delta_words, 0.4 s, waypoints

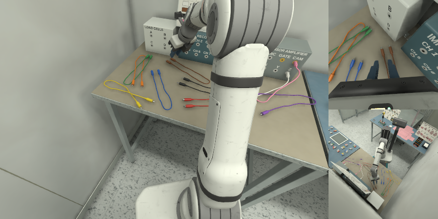R 53 397 702, -27 87 41, 83 0 56, 25. Base. Head -10 49. Camera 475, 0 76 65, 100 0 0

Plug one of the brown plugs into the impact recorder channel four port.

R left 21 down 35 away 29 ccw 1 B500500500
